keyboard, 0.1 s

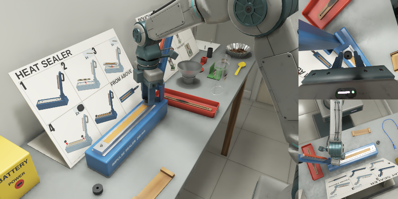R -4 448 679, 0 100 0, 47 0 -88, 35. Camera 544, 0 55 83, 100 0 0

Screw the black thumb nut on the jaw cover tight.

> s1 q12
